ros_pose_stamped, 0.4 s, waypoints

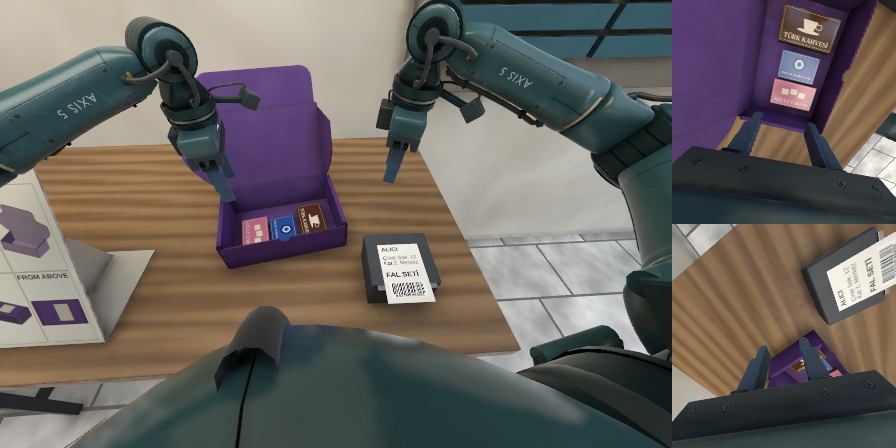R 450 -215 955, 5 7 -100, -89 46 -2, 42. L 504 87 936, 1 -5 -100, -100 -1 -1, 59. Base. Head -14 49. Camera 105 -20 1231, 64 -16 -75, -25 -97 0
right_pose: {position: {x: 0.4502, y: -0.2150, z: 0.9546}, orientation: {x: -0.518, y: 0.854, z: 0.017, w: 0.042}}
right_gripper: {position: 0.0419}
left_pose: {position: {x: 0.5043, y: 0.0870, z: 0.9361}, orientation: {x: 0.711, y: -0.703, z: 0.021, w: 0.012}}
left_gripper: {position: 0.0591}
base: {forward: 0.0000, left: 0.0000, turn_left: 0.000}
head: {pan: -0.251, tilt: 0.851}

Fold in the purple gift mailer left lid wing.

right_pose: {position: {x: 0.4904, y: -0.1674, z: 0.9784}, orientation: {x: -0.289, y: 0.955, z: 0.016, w: 0.068}}
left_pose: {position: {x: 0.5413, y: 0.1768, z: 0.9566}, orientation: {x: 0.710, y: -0.703, z: 0.043, w: 0.025}}
left_gripper: {position: 0.0436}
base: {forward: -0.0001, left: 0.0002, turn_left: 0.000}
